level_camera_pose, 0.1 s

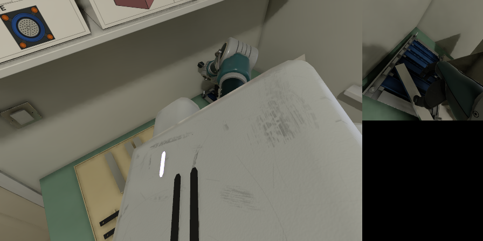R 176 722 806, -1 100 -1, 85 1 53, 51, tips 15 15 124, 24 80 125, 6 81 125, -10 40 66, -22 40 59. Base. Camera 1649, -5 76 65, 100 7 0
R544680452499600499585501553051t500500500i500500500m500500500r500500500l500500500 B500500500

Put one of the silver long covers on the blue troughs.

R544681451499600499591501542045t500502500i500497500m500498500r500500501l501500500
